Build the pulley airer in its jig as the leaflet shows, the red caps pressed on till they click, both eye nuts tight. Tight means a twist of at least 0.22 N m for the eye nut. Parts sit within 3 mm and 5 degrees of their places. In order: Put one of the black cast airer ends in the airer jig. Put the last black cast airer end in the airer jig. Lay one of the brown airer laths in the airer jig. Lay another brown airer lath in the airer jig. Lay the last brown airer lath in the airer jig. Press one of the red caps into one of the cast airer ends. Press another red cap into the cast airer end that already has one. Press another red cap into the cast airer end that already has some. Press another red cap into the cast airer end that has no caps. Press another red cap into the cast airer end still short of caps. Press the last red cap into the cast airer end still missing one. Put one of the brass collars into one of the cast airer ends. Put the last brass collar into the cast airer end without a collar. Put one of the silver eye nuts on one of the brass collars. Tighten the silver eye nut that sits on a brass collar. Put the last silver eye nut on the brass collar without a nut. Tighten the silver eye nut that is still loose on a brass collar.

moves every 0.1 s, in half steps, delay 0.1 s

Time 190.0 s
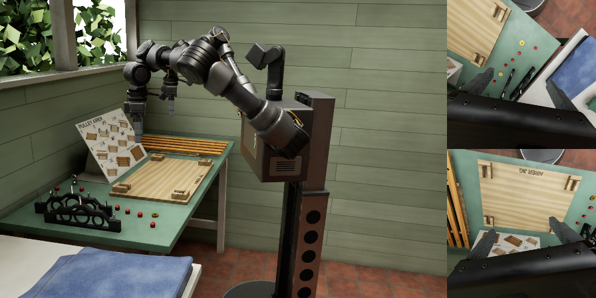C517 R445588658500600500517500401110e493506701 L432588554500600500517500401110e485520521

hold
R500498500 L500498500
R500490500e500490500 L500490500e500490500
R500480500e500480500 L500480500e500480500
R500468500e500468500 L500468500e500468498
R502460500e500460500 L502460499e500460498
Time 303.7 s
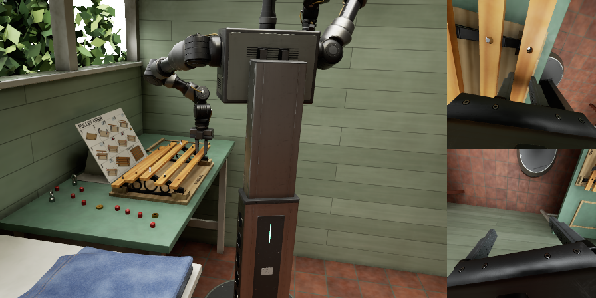C517 R606524719500600500401500483110e648442672 L479643683500600500598500480032e425544680

L500508500
L500512500
L500512500
L500512498502498500500
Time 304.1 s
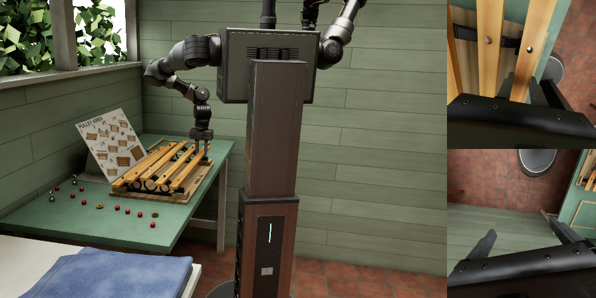C517 R606524719500600500401500483110e649442672 L479645683500600499598500480032e425545680

L502510499
L502508500
L500504500
L498502500
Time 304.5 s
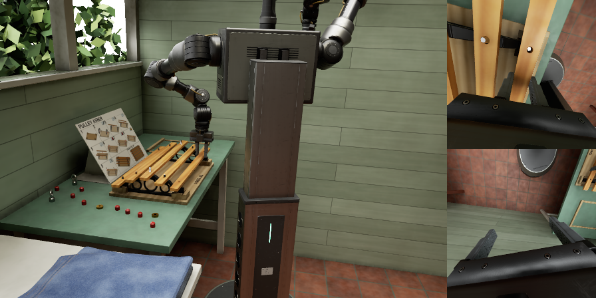C517 R606524719500600500401500483110e649442672 L479647683500600501598500481032e426547680

L498502500498502500500
L498504500
L498506500
L500508500500502500500
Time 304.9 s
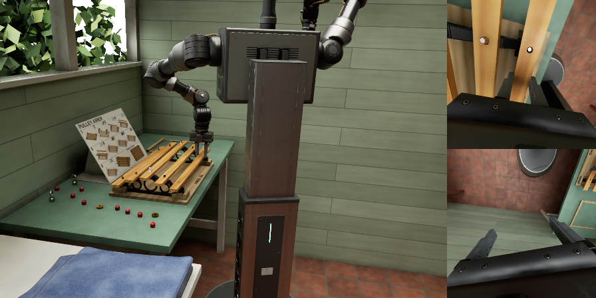C517 R606524719500600500401500483110e649442672 L479648683500600500598500481032e426547679

L500510498
L500510498
L500512498
L500512500
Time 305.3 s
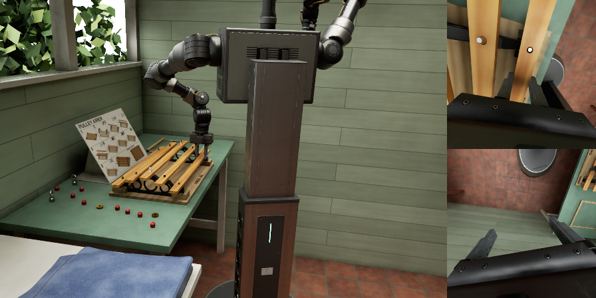C517 R606524719500600500401500483110e649442672 L479650683500600500598500481032e426549679

L500512500
hold
hold
hold
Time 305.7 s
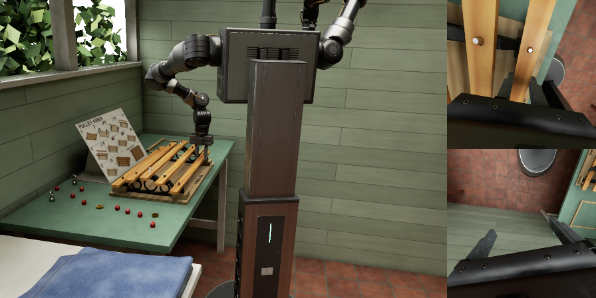C517 R606524719500600500401500483110e648442672 L479651683500600500598500480032e426550679

hold
L500506500504500499500
L500508500508500500515e497502497
hold
L500508500504500499500
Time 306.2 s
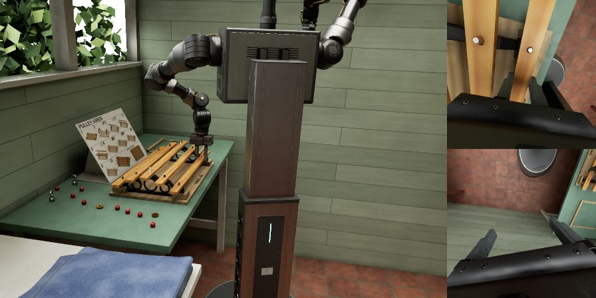C517 R606524719500600500401500483110e649442672 L479651683500600502598500480034e426550678

L500502502
hold
hold
hold
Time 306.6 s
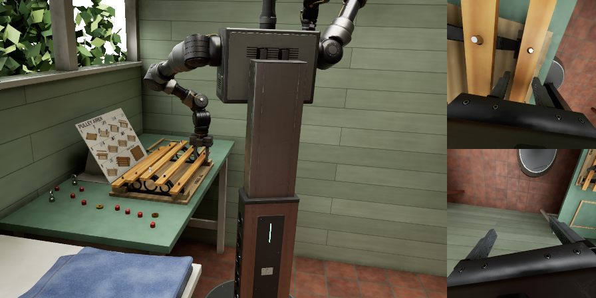C517 R606524720500600500401500483110e649442672 L479652683501600503598500480047e425550678

L500468500
L498440500
L496422501
L489426493
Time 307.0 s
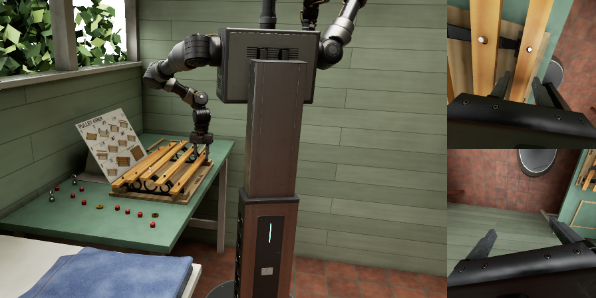C517 R606524720500600500401500483110e649442672 L479647683501600504598500480047e425547679

L469430474498500501500
L449432455496500501489
L438438448
L447448455498502500500
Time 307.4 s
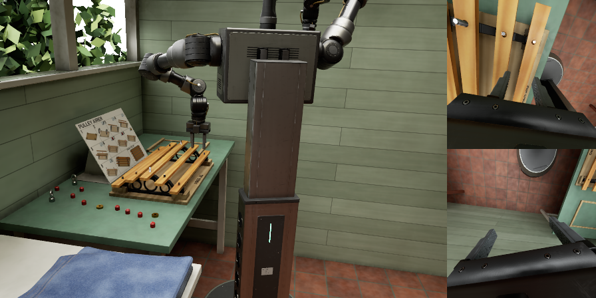C517 R606524720500600500401500483110e648442672 L474633679500600503598500480047e418537677

L468468472
hold
hold
hold
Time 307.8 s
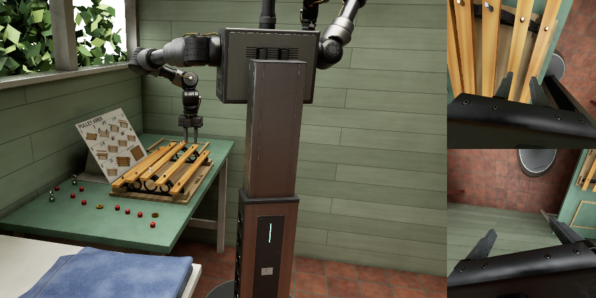C517 R606524719500600500401500483110e649442672 L466626673501600502598500480036e410532671

hold
L498500500
hold
hold
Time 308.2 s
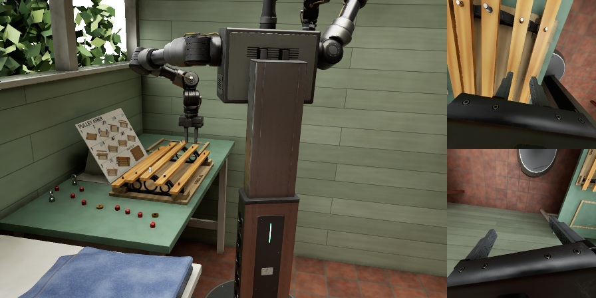C517 R606524720500600500401500483110e649442672 L467626673501600502598500480036e411532671

hold
hold
hold
hold
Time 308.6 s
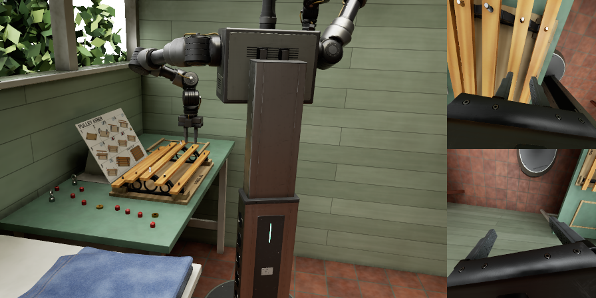C517 R606524719500600500401500483110e649442672 L466626673501600502598500480036e411532671

B499500503
B497500512
B494500526
L499500498 B490500539
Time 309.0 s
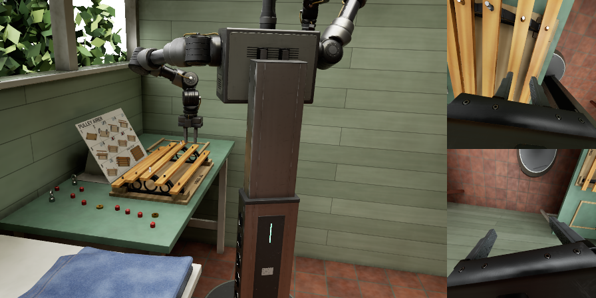C517 R605524720500600500402500482110e648442672 L466626672501600502598500481036e410532669

R495498497 L497500495 B487499552
B485499562
R495498497 L497500495 B483499570
B481499575
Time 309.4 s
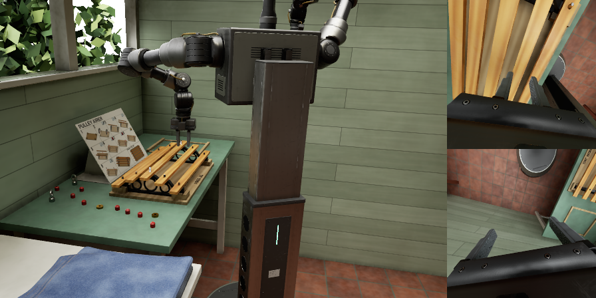C517 R589524722500600500405500469110e638442681 L458626655500600502600500495036e403532645

B480499579
B480499581
B481499578
B482499573
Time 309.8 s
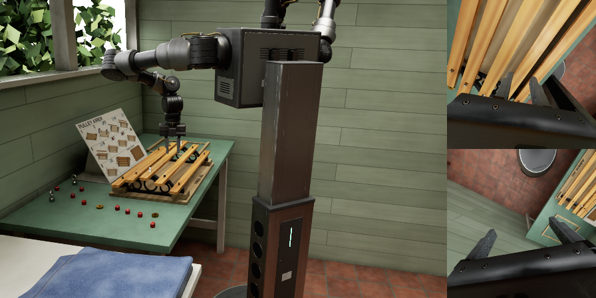C517 R562524721500600500414500449110e619442692 L450626626500600502599500517036e398532604

B483499568
B485499558
B488499546
R503500503 B492500533
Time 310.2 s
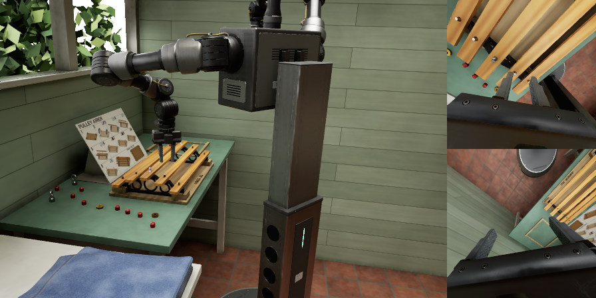C517 R540524715500600500426500433110e602442698 L448626600500600502593500536036e402532569

B495500521
R503502505 L501500504
hold
L501500504
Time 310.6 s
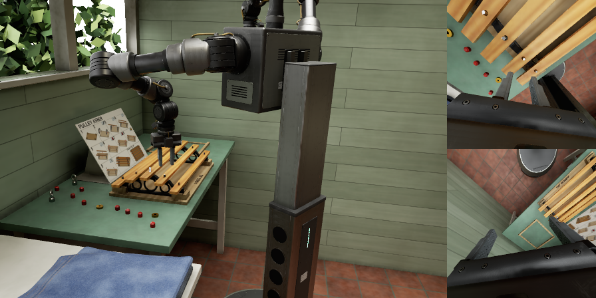C517 R533524712500600500431500428110e596442699 L449626591499600502591500542036e405532556

R502500500
hold
hold
hold
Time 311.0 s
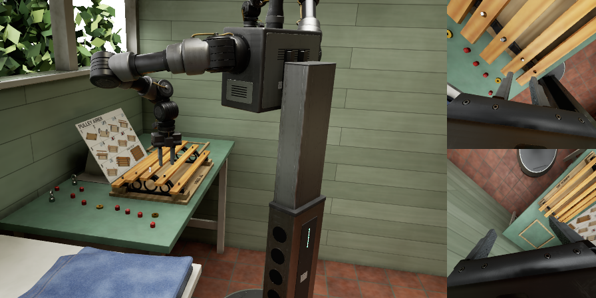C517 R534524712500600500431500428110e596442699 L449626592499600502591500542036e405532557

hold
hold
L491508477
L481516450
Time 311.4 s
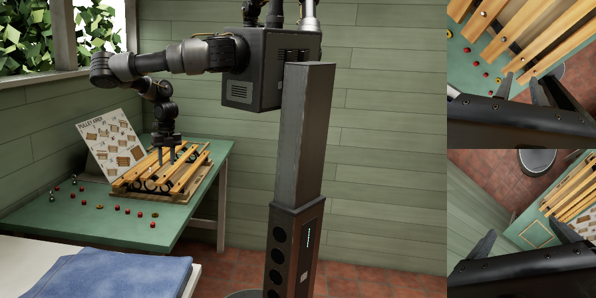C517 R534524712500600500431500428110e596442699 L449626592499600502591500542036e405532557

L466534416
L457546397500502500500
L446560389
L447566395500500500500
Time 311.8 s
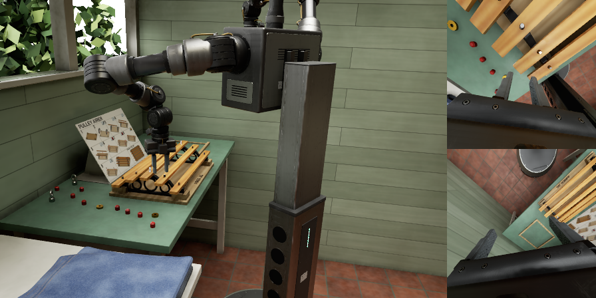C517 R534524712500600500431500428110e596442699 L444632579499600502591500542036e405535539

L448578406498498500500e528512390
L452584417e526514424
L460582441498500500500
L472570462
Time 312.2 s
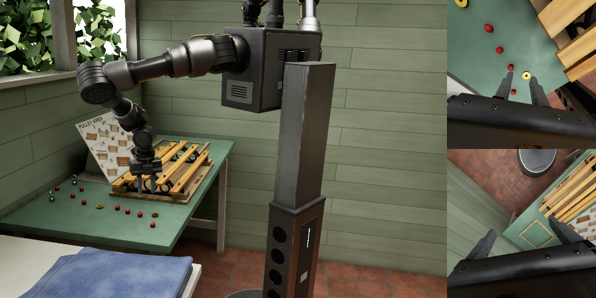C517 R534524712500600500431500428110e596442699 L434646560500600501591500542036e410537517

L485548484500498500500
L496526493
L500510500
L502504500
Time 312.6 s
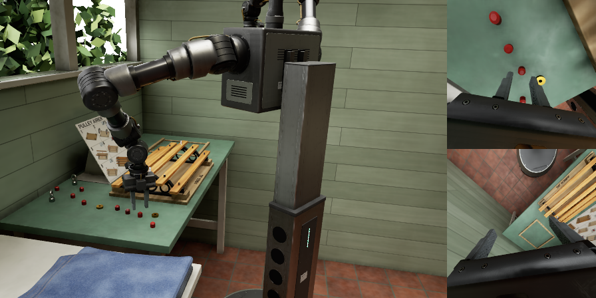C517 R533524712500600500431500428110e596442699 L430657555500600500590500543036e412541515

L502502500
hold
L500502500
hold
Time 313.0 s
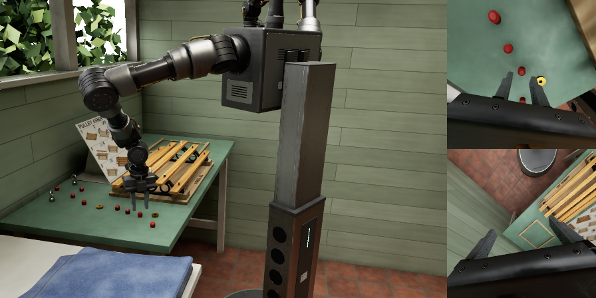C517 R534524712500600500431500428110e596442699 L430657555500600500590500543036e412542515

hold
hold
L497512505
L494526509
L494536507
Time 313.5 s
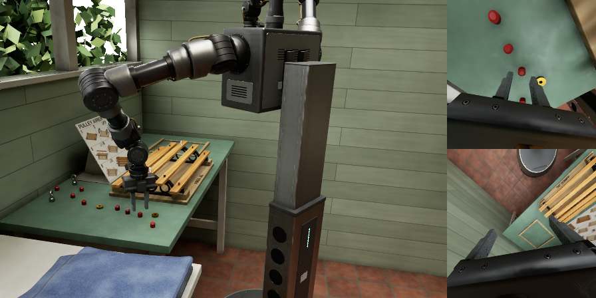C517 R534524712500600500431500428110e596442699 L430658555500600500590500543036e412542516

L495536503
L500524500
L500510500
hold
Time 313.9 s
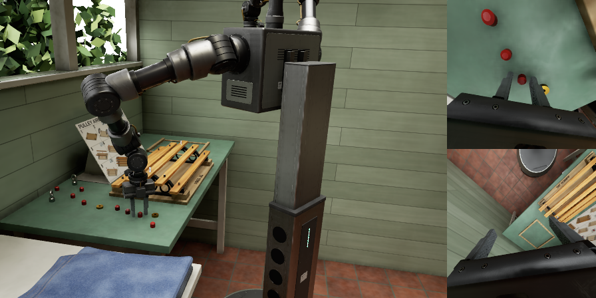C517 R533524712500600500431500428110e596442699 L429665556500600500590500543036e413547519

L500500500500500500465
hold
L500500500
hold
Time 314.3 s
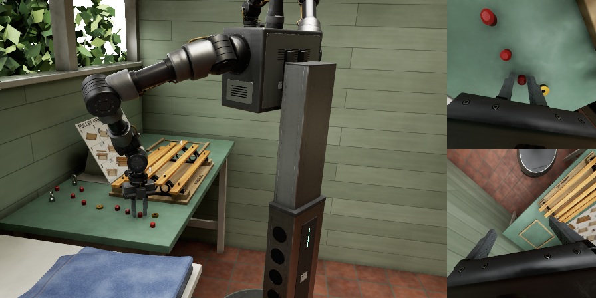C517 R534524712500600500431500428110e596442699 L429665556500600500590500543022e413547519

hold
hold
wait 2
L499472504
L496444509
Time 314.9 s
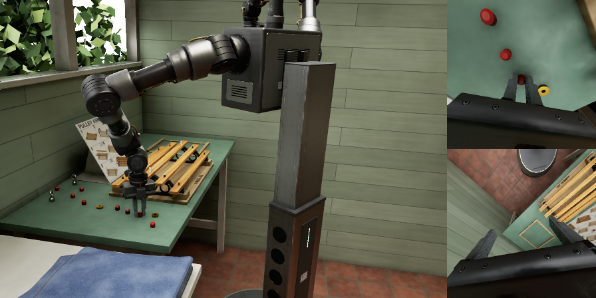C517 R534524712500600500431500428110e596442699 L429665556500600500590500543018e413547519

L488410532
L481396553e480446516
L474384576e472438539
L471386590
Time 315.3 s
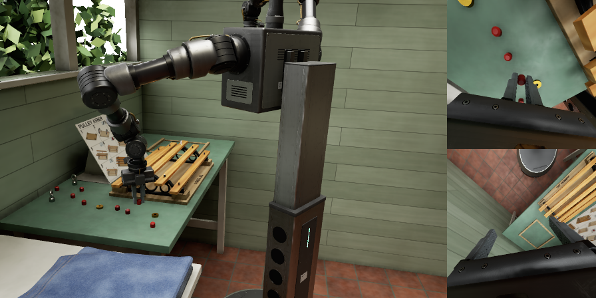C517 R534524712500600500431500428110e596442699 L427650561500600501590500543018e410539518

L467398603498502500500
L466418609
L466448619
L468476624
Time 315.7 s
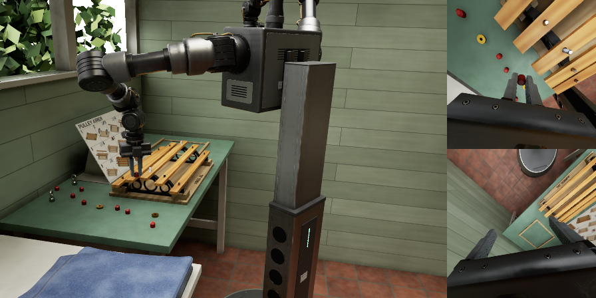C517 R534524712500600500431500428110e596442699 L421631580500600500591500542018e406529530

L475502613
L483514590e502508589
L491518553
L497512522
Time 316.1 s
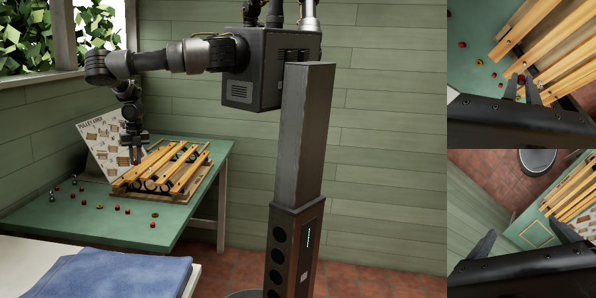C517 R534524712500600500431500428110e596442699 L416629601501600499591500542018e404529550

L500508500
L501504496
hold
L500502500
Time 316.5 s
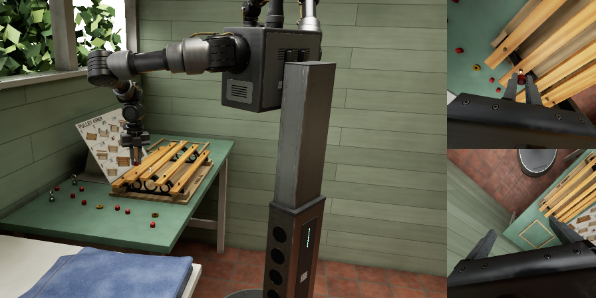C517 R534524712500600500431500428110e596442699 L416631604500600500591500542018e405530553

hold
hold
hold
hold
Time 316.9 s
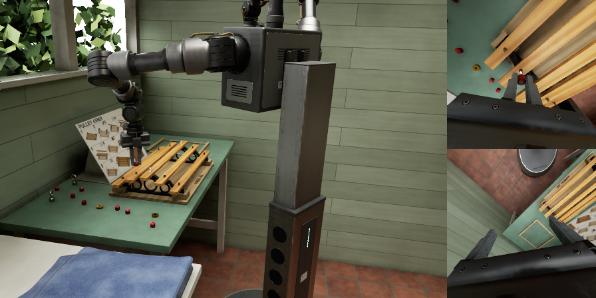C517 R534524712500600500431500428110e596442699 L416631604500600500591500542018e405530553

hold
hold
hold
L500510502
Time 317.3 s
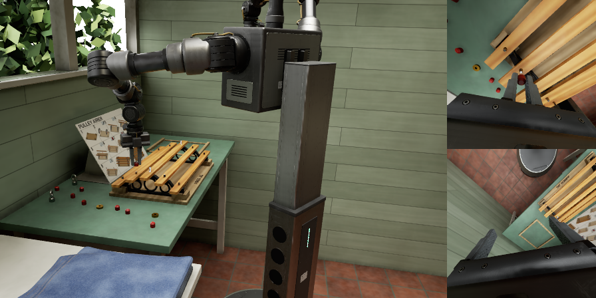C517 R534524712500600500431500428110e596442699 L416631604500600500591500542018e405530553

L498520501
L498528500
L499528498
L500526498
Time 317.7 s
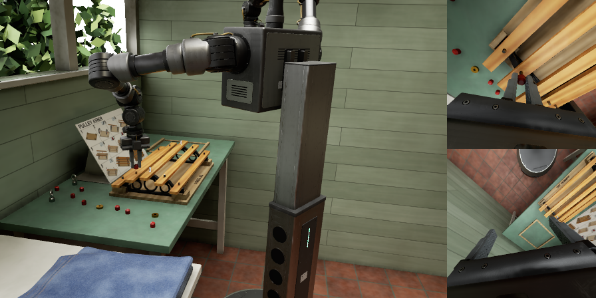C517 R534524712500600500431500428110e596442699 L416635604500600500591500542018e405532554

L500520500
L500512500
hold
hold
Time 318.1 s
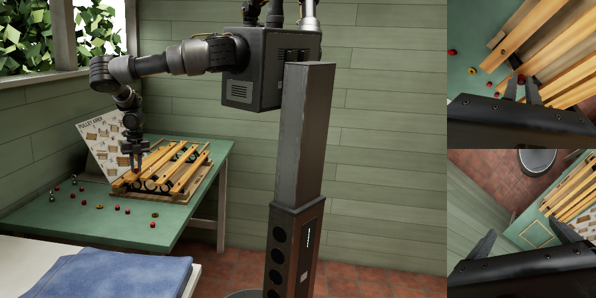C517 R534524712500600500431500428110e596442699 L416639604500600500591500542018e406535554

L500500500
hold
L500504500
L500510500
L502516499
L502516500
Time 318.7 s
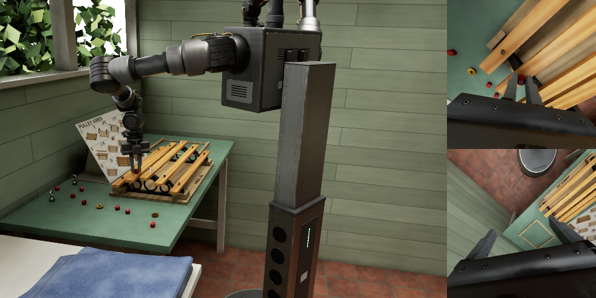C517 R534524712500600500431500428110e596442699 L416640604500600500591500542018e406536554

L502514500
hold
L502510499
L502504499
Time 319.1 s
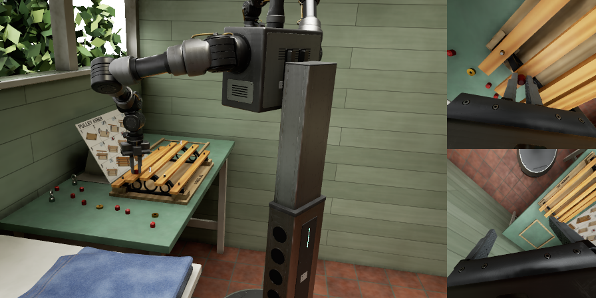C517 R534524712500600500431500428110e596442699 L416640604500600500591500542018e406536555

L502502499
hold
hold
hold
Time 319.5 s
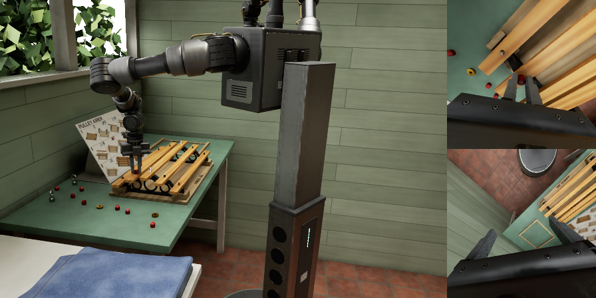C517 R533524712500600500431500428110e596442699 L416640604500600500591500542018e406536554

L502500499500502500519
hold
L502500499500500498500
L500500500
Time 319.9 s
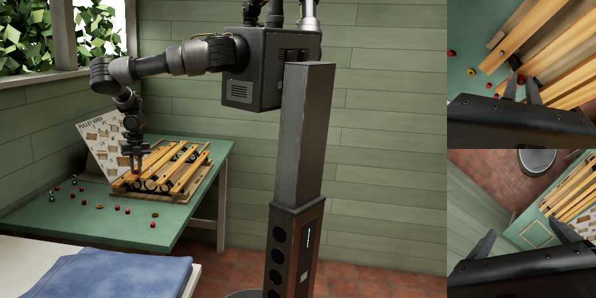C517 R534524712500600500431500428110e596442699 L416640604500600500591500541026e406536555

L500500500
hold
hold
hold
L500480500
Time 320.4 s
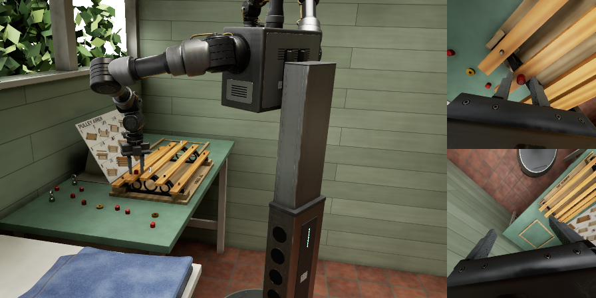C517 R534524712500600500431500428110e596442699 L416641604500600500591500542037e406536554

L499464496
L494460472
L492470440500502500500
L488482403
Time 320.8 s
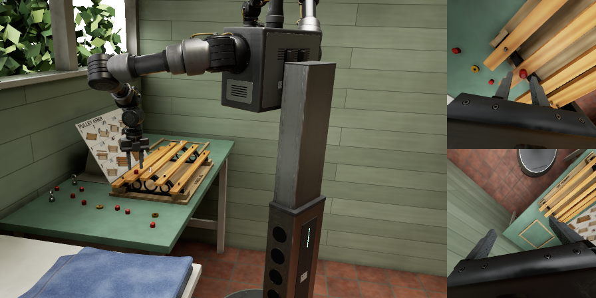C517 R534524712500600500431500428110e596442699 L415635601500600500591500542037e405533552

L488492378500502500500e503478385
L495516367
L504542371
L510572389
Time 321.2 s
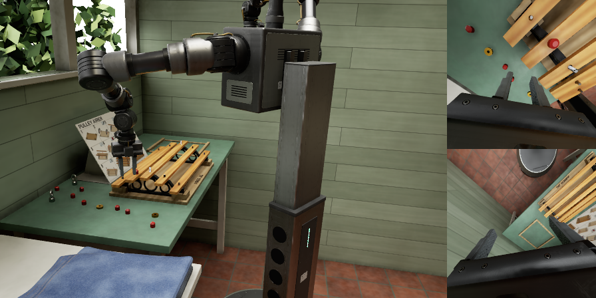C517 R534524712500600500431500428110e596442699 L413635578500600500591500541037e405530532

L513590411
L510594439500498500500
L508580465
L506554485
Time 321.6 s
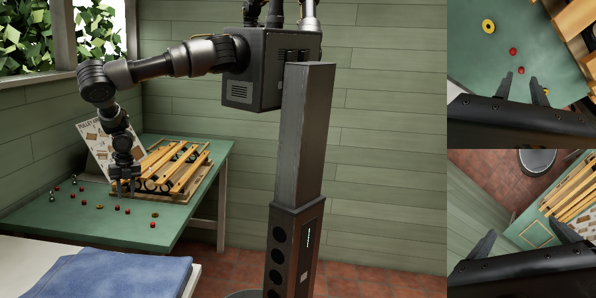C517 R534524712500600500431500428110e596442699 L415651563500600500591500541037e409536519

L503528495
L502510500
L504506501
hold
